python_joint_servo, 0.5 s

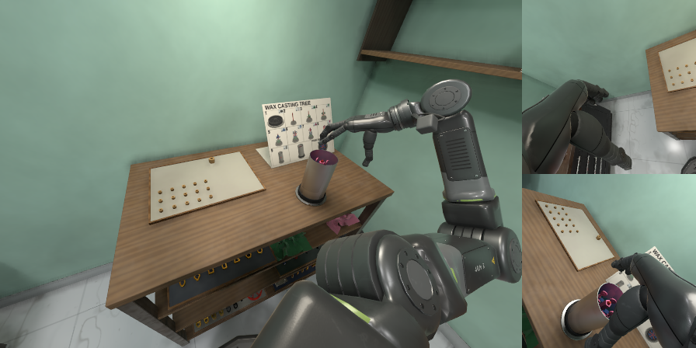R joints 124 129 -69 111 108 -94 -22, 187 -558 269, 18 1 -98, 97 15 18, 96, tips 16 -21 118, 21 113 121, 4 116 120, -13 116 117, -28 113 96. L joints 139 20 -67 88 97 -116 71, 367 51 510, 0 0 -100, -100 0 0, 96, tips 15 12 123, 21 -106 124, 4 -106 125, -13 -107 122, -28 -104 102. Torso joints 250. Head -49 37. Camera 95 -67 530, 48 -60 -64, -75 -66 6
right.servo_j([2.161, 2.243, -1.203, 1.937, 1.892, -1.635, -0.378])
right.gripper.move(0.096)
right.move_thumb(0.016, -0.021, 0.118)
right.move_index(0.021, 0.113, 0.121)
right.move_middle(0.004, 0.116, 0.120)
right.move_ring(-0.013, 0.116, 0.117)
right.move_little(-0.028, 0.113, 0.096)
left.servo_j([2.430, 0.345, -1.166, 1.530, 1.691, -2.024, 1.235])
left.gripper.move(0.096)
left.move_thumb(0.015, 0.012, 0.123)
left.move_index(0.021, -0.106, 0.124)
left.move_middle(0.004, -0.106, 0.125)
left.move_ring(-0.013, -0.107, 0.122)
left.move_little(-0.028, -0.104, 0.102)
torso.move(0.250)
head.move(-0.854, 0.639)

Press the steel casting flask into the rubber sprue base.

right.servo_j([2.159, 2.256, -1.183, 1.950, 1.910, -1.653, -0.369])
right.move_thumb(0.015, -0.021, 0.118)
right.move_index(0.021, 0.117, 0.118)
right.move_ring(-0.012, 0.116, 0.117)
left.servo_j([2.430, 0.344, -1.167, 1.529, 1.690, -2.024, 1.234])
